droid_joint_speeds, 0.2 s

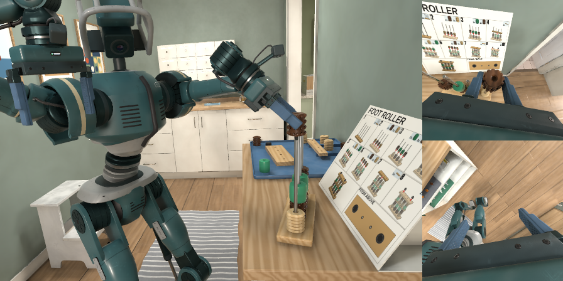R joints 17 119 19 123 -45 102 -141, 259 -326 345, 0 0 -100, 0 -100 0, 110. L joints 96 7 -79 81 -133 98 80, 599 7 286, 71 18 -68, 24 -97 0, 41. Torso joints 406. Base. Camera 807 -593 408, -57 78 -25, 81 58 -7

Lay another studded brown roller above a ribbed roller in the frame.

[-0.01, 0.00, 0.00, 0.00, 0.00, 0.00, 0.00, 0.00, -0.04, 0.01, -0.03, 0.02, -0.03, -0.02, 0.03, 0.72, 0.000, 0.000, 0.000, 0.00]
